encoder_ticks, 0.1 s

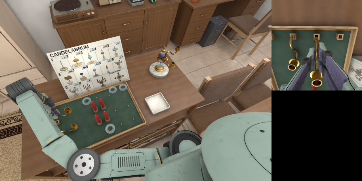R joints -84 105 85 60 80 101 -73, 608 508 99, 0 0 -100, 100 9 0, 7. Torso joints 616. Base. Camera 211 206 763, 52 -19 -83, -32 -95 2
1088,3237,3015,2736,2954,3201,1221,7,616,0,0,2048

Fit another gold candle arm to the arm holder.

1099,3264,3001,2719,2939,3229,1242,4,616,0,0,2048
